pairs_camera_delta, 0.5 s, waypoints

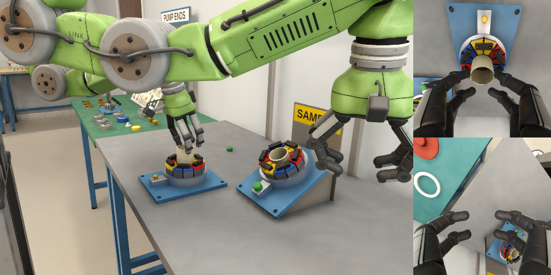R 212 49 434, 6 90 42, -93 -10 34, 40, tips 18 -28 131, 18 28 131, -18 27 130, -18 -27 130. L -47 16 833, 23 88 41, -47 -27 84, 40, tips 18 28 147, 18 -28 147, -18 -19 145, -18 19 145. Base. Camera 1263, -1 -95 -31

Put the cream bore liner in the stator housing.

R: position x=+0 y=+0 z=+0 grip=-1 thumb thumb_x=+0 thumb_y=+0 thumb_z=+0 index index_x=+0 index_y=+0 index_z=+0 middle middle_x=+0 middle_y=+0 middle_z=+0 ring ring_x=+0 ring_y=+0 ring_z=+0 | L: position x=-1 y=+20 z=+7 rotation rx=+0.0 ry=+0.0 rz=+0.0 grip=-15 thumb thumb_x=+0 thumb_y=-7 thumb_z=-2 index index_x=-1 index_y=+9 index_z=-2 middle middle_x=+0 middle_y=+0 middle_z=+0 ring ring_x=+0 ring_y=+0 ring_z=+0 | base forward=+0 left=+0 turn_left=+0.0
